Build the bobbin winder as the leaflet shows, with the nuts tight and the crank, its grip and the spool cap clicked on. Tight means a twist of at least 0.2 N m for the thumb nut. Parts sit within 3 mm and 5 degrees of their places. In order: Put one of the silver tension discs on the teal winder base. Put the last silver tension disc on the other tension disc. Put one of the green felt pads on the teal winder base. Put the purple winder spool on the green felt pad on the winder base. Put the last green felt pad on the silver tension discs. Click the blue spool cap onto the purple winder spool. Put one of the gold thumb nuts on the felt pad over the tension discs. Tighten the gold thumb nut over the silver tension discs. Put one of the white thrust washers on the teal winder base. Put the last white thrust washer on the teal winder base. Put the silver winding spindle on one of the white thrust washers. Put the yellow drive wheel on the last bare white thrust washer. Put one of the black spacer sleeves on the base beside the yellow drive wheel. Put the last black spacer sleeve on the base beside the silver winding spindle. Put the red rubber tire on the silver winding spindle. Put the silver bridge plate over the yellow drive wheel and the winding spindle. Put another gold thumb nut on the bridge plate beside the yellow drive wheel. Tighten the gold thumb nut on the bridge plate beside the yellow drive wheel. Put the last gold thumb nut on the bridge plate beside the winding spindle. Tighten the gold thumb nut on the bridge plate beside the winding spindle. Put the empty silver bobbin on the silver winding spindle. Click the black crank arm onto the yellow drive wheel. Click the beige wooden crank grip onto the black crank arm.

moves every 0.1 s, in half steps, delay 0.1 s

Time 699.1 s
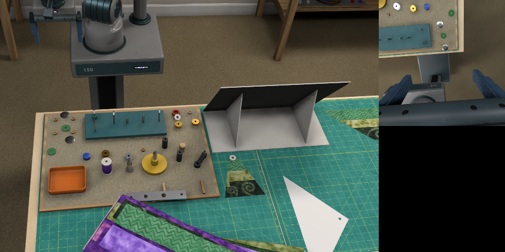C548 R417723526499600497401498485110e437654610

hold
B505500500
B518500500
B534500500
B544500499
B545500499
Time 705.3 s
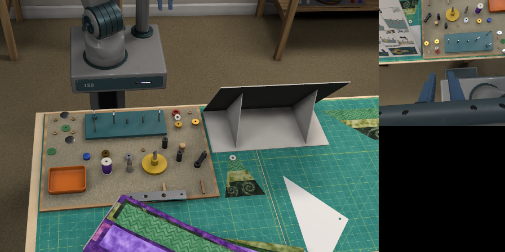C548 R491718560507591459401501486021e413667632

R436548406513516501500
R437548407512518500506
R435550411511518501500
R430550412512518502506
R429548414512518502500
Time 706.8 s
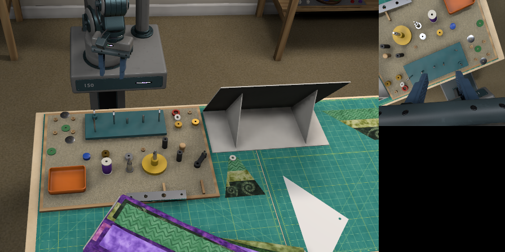C548 R457743513495598481402499518049e434655601

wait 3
R498502499
R498512499e496514500
R500528500e496530500
R500542500e497542501
R500552500e501544498
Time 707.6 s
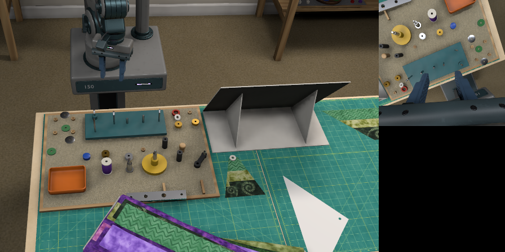C548 R457747513495598481402499517046e433660601

R500554500e502544497
R500548500e501542498
R500542500e499542502
R500542500e499544502
R500544500e499544502
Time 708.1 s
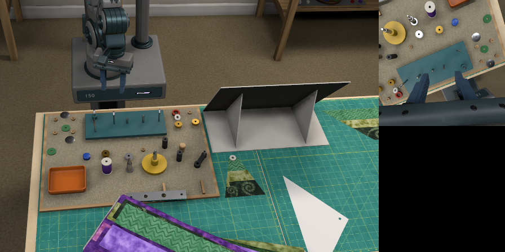C548 R457759513495598481402499517046e433669600

R500542500e499544502
R500542500e499544502
R500540500e499544502
R500532500e499544506
R500518500e499530506
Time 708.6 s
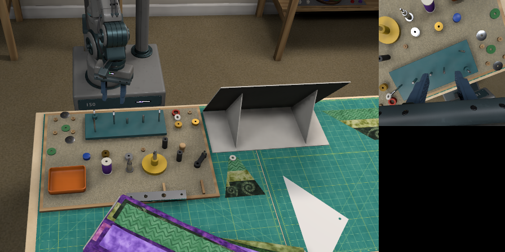C548 R457771513495598481402499517046e433683600

hold
hold
hold
hold
hold
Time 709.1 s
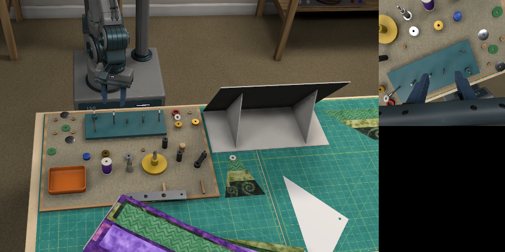C548 R457773513495598481402499517046e433685601

R498480499
R492464498
R462484486504500500500
R429520471510502499500
R411548459513502498500
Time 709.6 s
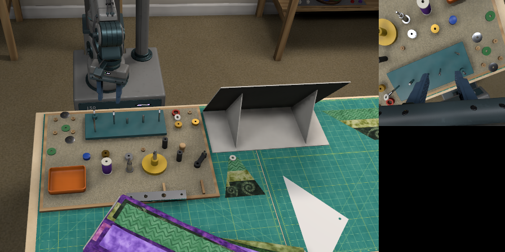C548 R450770510495599484402498518046e434684599

R404558458513502498500
R403560459513502498500
R405562460513502498500
R423564466510502499500
R446566474507502499500
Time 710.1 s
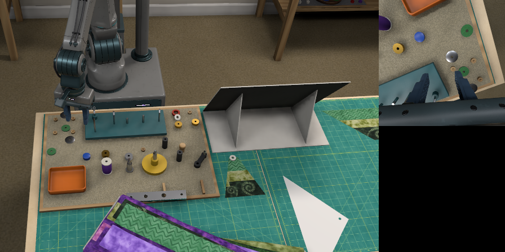C548 R427785500498600495402499519046e439684580

R471556486
R490542494
R498522499
R502508501
hold
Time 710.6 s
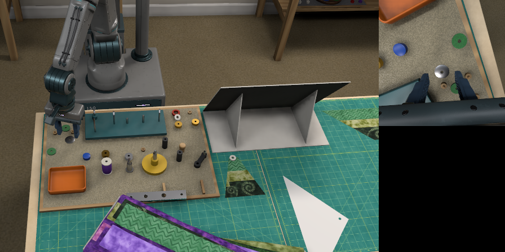C548 R422796498498600497402498520046e442687566

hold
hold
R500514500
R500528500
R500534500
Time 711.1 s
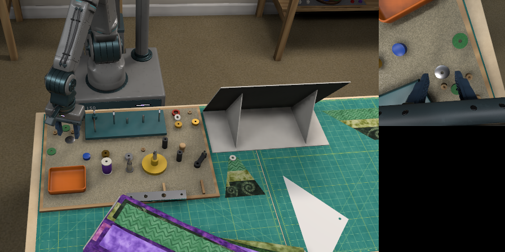C548 R422798498498600497402498520046e442687566

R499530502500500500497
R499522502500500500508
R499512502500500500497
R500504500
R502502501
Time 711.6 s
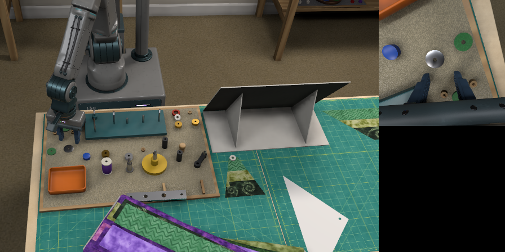C548 R422803498498600497402498519043e443688561

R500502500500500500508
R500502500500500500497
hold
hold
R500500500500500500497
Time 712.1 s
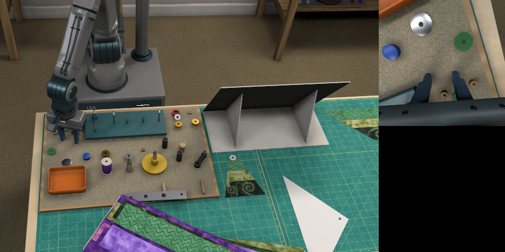C548 R422804498498600497402498519037e443688561

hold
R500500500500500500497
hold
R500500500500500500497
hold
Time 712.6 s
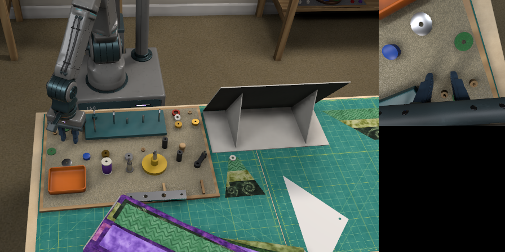C548 R422804498498600497402498519028e443688561

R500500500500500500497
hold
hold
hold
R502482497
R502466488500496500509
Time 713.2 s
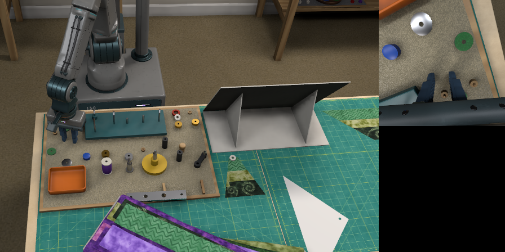C548 R422803498498600497402498519025e443688561

R506466457500490500500
R510478425500484500509
R509486411500482500500
R503486417500482500503
R500490436500486500500
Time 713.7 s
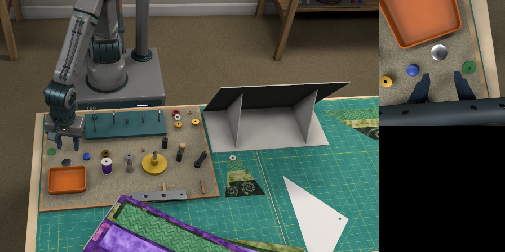C548 R424796483498600497400498508046e444691555

R500498454500490500500
R501502478
hold
hold
hold
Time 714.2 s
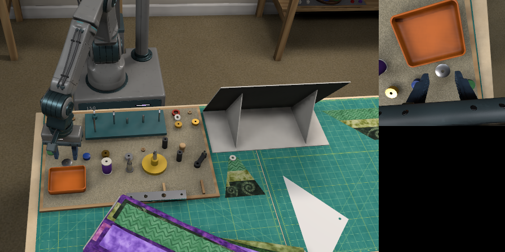C548 R424796475498600497400498502046e445694547

R499514502
R497526501
R498534499
R498532499500500500497
R498520499500500500496
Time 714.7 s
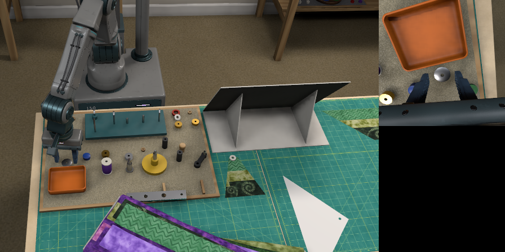C548 R424802474498600497400498502044e445696544

R498510499
R500504500500500500497
R500504500
hold
hold
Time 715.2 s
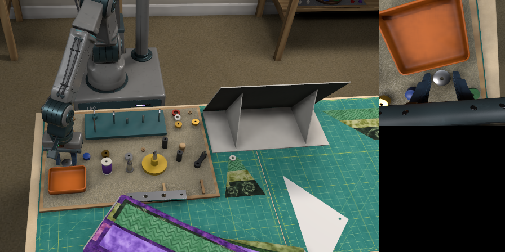C548 R423804474498600497400498502039e445696543

R500500500500500500497
hold
R500500500500500500497
hold
R500500500500500500497
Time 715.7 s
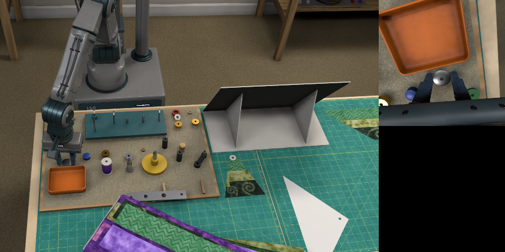C548 R423804474498600497400498502033e445696543

hold
hold
hold
R498474503
R499450511
R512436536
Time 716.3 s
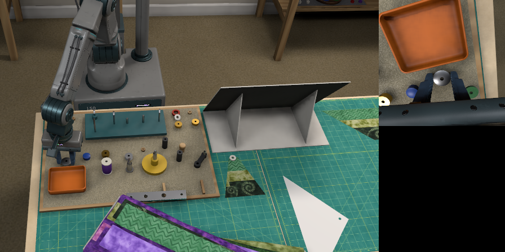C548 R423798475498600497400498502032e444695547

R525438565
R534442590
R536448603
R538450608
R539450607
